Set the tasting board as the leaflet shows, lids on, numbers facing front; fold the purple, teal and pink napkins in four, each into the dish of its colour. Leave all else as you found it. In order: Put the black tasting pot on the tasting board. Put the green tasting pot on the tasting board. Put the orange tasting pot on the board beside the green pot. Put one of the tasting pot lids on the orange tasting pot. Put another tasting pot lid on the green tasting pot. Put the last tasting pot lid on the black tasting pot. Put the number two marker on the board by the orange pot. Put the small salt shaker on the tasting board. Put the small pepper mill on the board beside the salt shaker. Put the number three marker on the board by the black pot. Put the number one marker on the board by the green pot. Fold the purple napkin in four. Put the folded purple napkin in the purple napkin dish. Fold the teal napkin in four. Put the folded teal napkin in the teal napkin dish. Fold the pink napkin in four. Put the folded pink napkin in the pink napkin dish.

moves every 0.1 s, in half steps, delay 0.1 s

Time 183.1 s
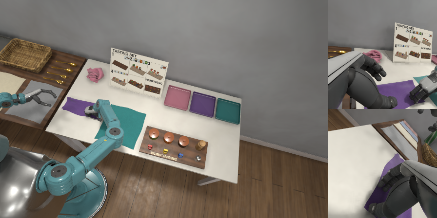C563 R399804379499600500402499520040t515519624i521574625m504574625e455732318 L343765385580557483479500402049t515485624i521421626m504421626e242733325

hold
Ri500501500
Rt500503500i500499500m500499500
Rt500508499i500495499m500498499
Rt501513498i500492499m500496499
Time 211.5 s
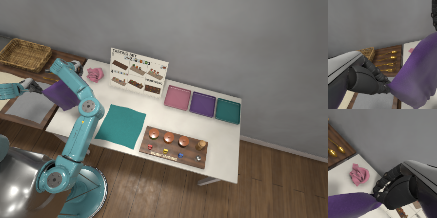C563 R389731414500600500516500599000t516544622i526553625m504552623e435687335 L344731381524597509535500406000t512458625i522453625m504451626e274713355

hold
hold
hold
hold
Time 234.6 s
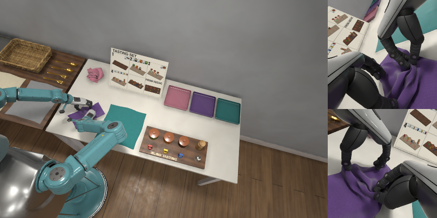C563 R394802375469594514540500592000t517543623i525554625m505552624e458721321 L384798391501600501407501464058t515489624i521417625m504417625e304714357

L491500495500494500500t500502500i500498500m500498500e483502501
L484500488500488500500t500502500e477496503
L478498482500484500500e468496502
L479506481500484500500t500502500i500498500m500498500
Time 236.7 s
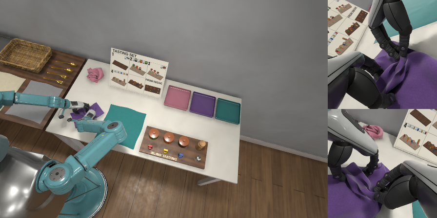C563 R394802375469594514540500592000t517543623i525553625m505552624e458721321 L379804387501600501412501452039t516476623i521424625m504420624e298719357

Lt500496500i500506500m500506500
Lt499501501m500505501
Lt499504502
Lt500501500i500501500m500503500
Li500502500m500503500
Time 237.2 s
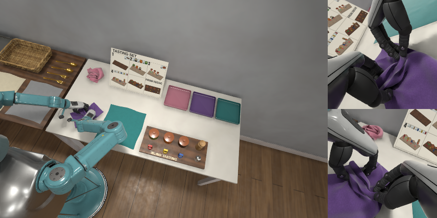C563 R394802375469594514540500592000t517543623i525553625m505552624e458721321 L379804387501600501412501452025t516470623i521432625m504429625e298719357

Lt500498500m500503500
Lt500493499i500506499m500504500
Lt501486497i500510498m500506499
Lt502480493i500514496m500508498
Lt502483493i500512496m500508498
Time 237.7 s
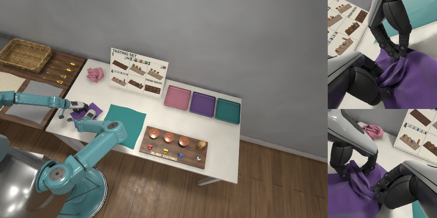C563 R394802375469594514540500592000t517543623i525553625m505552624e458721321 L379804387501600501412501452009t516461621i521439623m504435624e298719357

Lt501487495i500510497m500507499
Li499510497m500505499
Lt501488496i499511497m500505499
L500500500t501486494i499512496m500506498
Li500513495
Lt501485494i500514495m500506498
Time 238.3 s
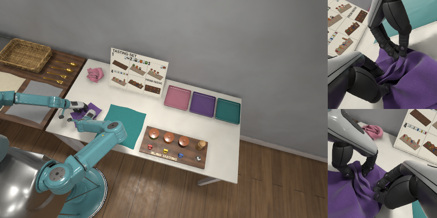C563 R394802375469594514540500592000t517543623i525553625m505552624e458721321 L379804387501600501412501452001t517457620i520441624m504441623e298719357

hold
hold
Lt501484493i499515495m501507498
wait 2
Lt501482492i498516494m500507497
hold
L500502500
R501498503 L500496500
L500490500i499516493m501507497
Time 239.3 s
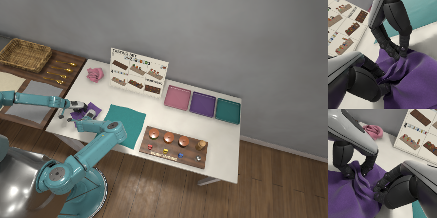C563 R394802375469594514540500592000t517543623i525553625m505552624e458721321 L379804387501600501412501452000t517457622i521442625m504443624e298719357

R500496500 L500486500498500499500t501481492
R500490500499498497500 L500480500497500498500
R500478500499496495500 L499474502493502496500i500517493e497472505
R497470501496496491500 L495468504489502496500
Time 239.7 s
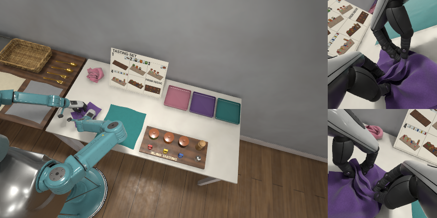C563 R394801375470594513540500592000t517543623i525553625m505552624e458720322 L379801387501600500412501452000t517457622i520442625m505444624e297717357

R497464501494496490500e493464517 L495464504485504494500t501481491m500507497
R497466501494496490500e494466515 L497464505485504494500
R500476500e495476509 L500472504489502496500t501480491
R500486500499500495500 L500484500494502499500
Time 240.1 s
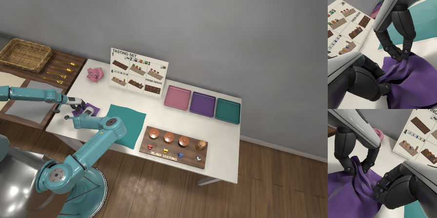C563 R394794375476597510537500593000t517543623i525554625m505552624e457714324 L378794387505599491411501455000t518457622i521441625m505444624e295712358

R500494500499500497500
L500498500498500499500
L499500502i498518493
hold
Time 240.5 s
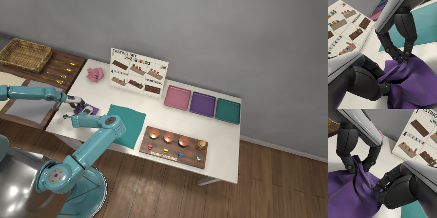C563 R394792375478597509537500593000t517543623i525554625m505552624e457712325 L378792387506599488411500455000t518457622i521441625m505444624e294712358

L500500500
Lm500507497
hold
L500498500
R500492500 L500492500i501519492
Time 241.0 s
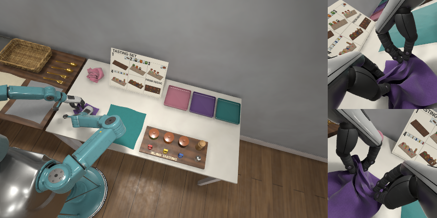C563 R394792375478597509537500593000t517543623i525554625m504552624e457712325 L378792387506599487411500455000t517457622i519441625m504445624e294712358

R500482500 L500482500
R501466498 L500466500
R501454498 L500454500t501479490
R500446500 L499446502e491460504
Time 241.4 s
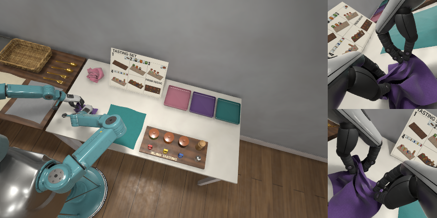C563 R394787375477597509537500593000t517543623i525554625m504552624e458710325 L378787387507599487411500455000t518457622i521442625m504445624e293710358

R500444500 L499444502
R499444502500498500500e505460499 L499444502500498500500
R499444506501496498500e505458499 L497444505503496499500
R497444517504494498500e503462499 L495444513504494498500
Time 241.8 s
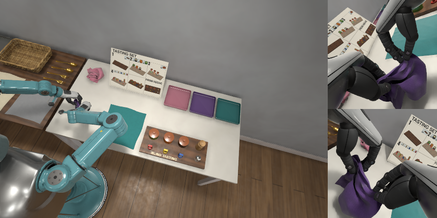C563 R394775375477597509536499593000t517543623i525554625m504552624e460703324 L378775388507599488411500454000t518457622i521442625m504445624e291702359

R497444528504490498500e504466498 L492444521505490499500
R496446542506484497500e498466499 L490444529506484497500
R495446553510480494500 L486446536509480496500
R491446555512478495500 L486446540510478494500
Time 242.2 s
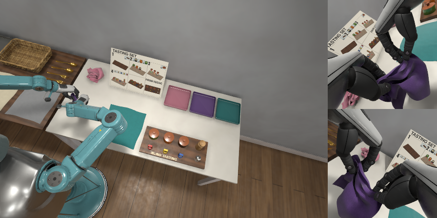C563 R393763382479597511527495596000t517543623i525554625m504552624e460695324 L376763393510599493416504446000t518457622i521442625m504445624e288693359

R491446558512476495500 L486448540512478495500
R494448557512476495500 L484448542512478495500
R494446557512478495500e489468503 L484448542512478495500
R491446558512478495500 L487446541512476495500
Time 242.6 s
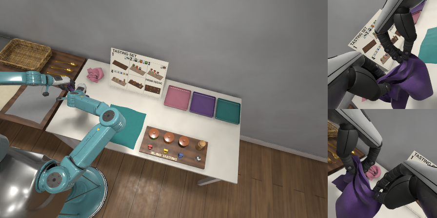C563 R392752394480597516510486598000t517543623i525553625m504552624e458690324 L373752402513599503426512434000t517457622i521442625m504444624e285686357

R491446558512478495500 L487448541512476495500
R495452553512478495500 L487450539512478495500
R495456548510482494500 L487456534509482496500e499478495
R496466535506486497500 L491466527506486497500
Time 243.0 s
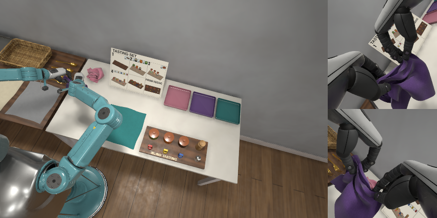C563 R390741406481596521494478597000t517543623i525553625m504552624e455684325 L370741411515598514438520424000t517457622i521442625m504444624e283682356

R497478521505492499500 L494480518505492499500
R500492512 L498492508503496499500
hold
R500500500
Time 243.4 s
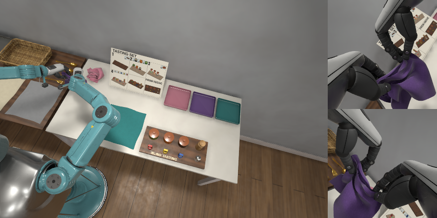C563 R389737411481596522489475596000t517543623i525553625m504552624e453682326 L369737414516597517442523422000t517457622i521442625m504444624e283680355

hold
hold
R500500500500498500500
hold
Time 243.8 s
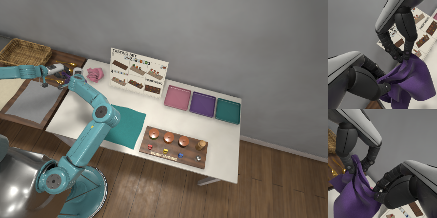C563 R389737411481595523489475596000t517543623i525553625m504552624e453682326 L369737414516597517442523422000t517457622i521442625m504444624e283680355

R500500500500500500500
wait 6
Rt501516493i495489495m500496498 L500498500
Rt500501499i496498498m500504500
Rt499490501i498507500m500510501
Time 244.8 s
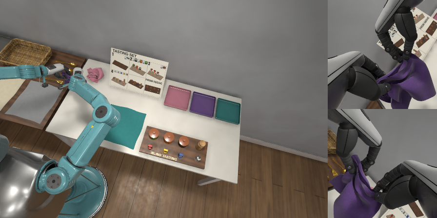C563 R389737411480595522488475596000t516543623i523554625m504552624e453682326 L369737414516597517442523422000t517457622i521442625m504444624e283680355

Rt500487502i498509500m500510501
Rt500487502i499509501m500508501
Rt500494501i499505500m500503500
Rt500499500i500501500
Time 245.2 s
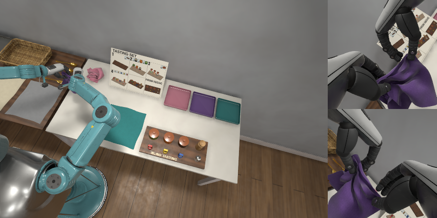C563 R389737411480595522488475596018t515531625i521563626m504563625e453682326 L369737414516597517442523422000t517457622i521442625m504444624e283679355

Rt500499500i500501500m500501500
R503500499t500494500i500506500m500506500
hold
L500498500
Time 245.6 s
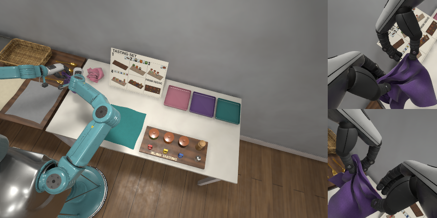C563 R389737411480595522489475596024t515527625i521566625m504566625e453682326 L369737414516597517442523422000t517457622i521442625m504444624e283679355

hold
hold
R500498500t500499500i500501500m500502500
R508492498 L500496500
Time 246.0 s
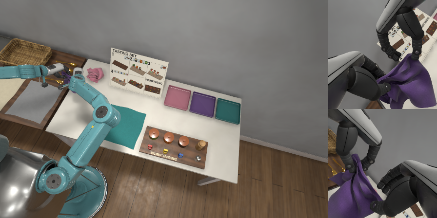C563 R389737410480595522488475596030t515524625i521569625m504569625e453682326 L369737414516597517442523422000t517457622i521442625m504444624e283679355

R520484493t500498500i500502500 L500490500
R533476487502500501500t500496500i500504500m500503500 L501482498
R541470482504500500500t500498500i500502500m500501500 L501478498
R537476473514502499500t500496500i500504500m500504500e542490464 L503474499
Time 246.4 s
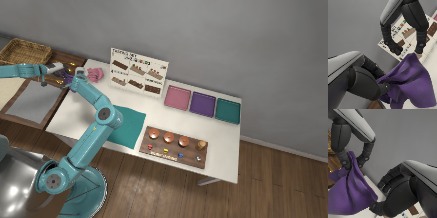C563 R394733409480595523489474596035t515522625i521572625m504572625e456681324 L369735414516597517442523422000t517457622i521442625m504444624e283678355

R527486467523504500500t500498500i500501500m500502500e547508463 L504472500
R515498463530506501500t500496500i500503500m500503500 L504474500
R508504463532506500500t500498500i500501500 L505478499
R504508463534506501500t500497500i500503500m500502500 L505480499
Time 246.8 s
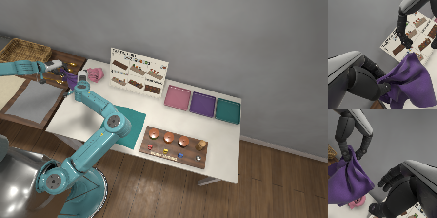C563 R400731402481589541492457590041t515519625i521575625m504575625e466683316 L370729414516597517442523422000t517457622i521442625m504444624e284676354

R501508463534506501500i500501500 L505478499
R500508465534506501500t501498500i500502500m500502500 L505478499
R499508467535506500500 L505478499
R497508470535506500500t500498500i500502500m500502500e507550492 L504478500
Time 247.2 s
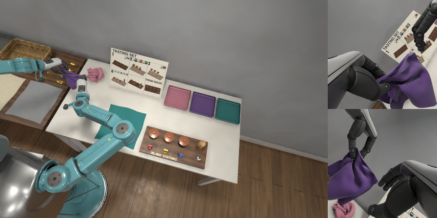C563 R400731395483576562496436577045t515517625i521577625m504577625e472696312 L371725413516597517442523422000t517457622i521442625m504444624e284674354

R493508473535506500500t500498500e501548498 L504476500498498499500
R489510475535506500500t500498500i500502500m500502500e494550503 L503474499e506484494
R487512478535506500500e489550507 L503472499497498498500
R484508479535504500500t500499500 L503470499
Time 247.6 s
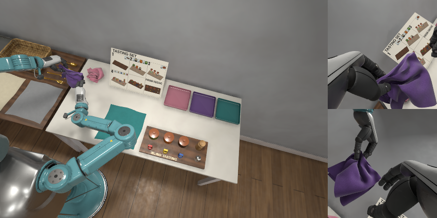C563 R399732390486558580499419559049t515515625i521579625m504579625e473706311 L372719413516597517443523421000t517457622i521442625m504444624e285672353

R481510482535506500500t500499500i500501500m500501500 L503470499497498498500
R479510485536506498500t500499500 L504468500497496498500
R475510487536506498500t500499500i500501500m500501500 L503468499497496498500
R474508489533506499500t500499500 L503466499497496498500
